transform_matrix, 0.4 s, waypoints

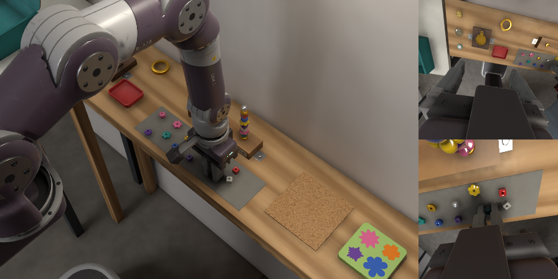R 433 -196 16, 0 0 -100, 0 -100 0, 14. L 490 188 258, 0 0 -100, 0 -100 0, 94. Base. Camera -2 -655 976, 41 44 -80, 69 -72 -5
right matrix: 1.000 0.003 0.000 0.433 0.003 -1.000 -0.003 -0.196 0.000 0.003 -1.000 0.016; gripper: 0.014
left matrix: 1.000 0.000 -0.002 0.490 0.000 -1.000 0.001 0.188 -0.002 -0.001 -1.000 0.258; gripper: 0.094
base: 0.000 0.000 0.000

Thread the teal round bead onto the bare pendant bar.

right matrix: 1.000 0.002 0.000 0.437 0.002 -1.000 -0.003 -0.192 0.000 0.003 -1.000 0.037; gripper: 0.000
left matrix: 1.000 0.000 -0.002 0.490 0.000 -1.000 0.002 0.188 -0.002 -0.002 -1.000 0.258
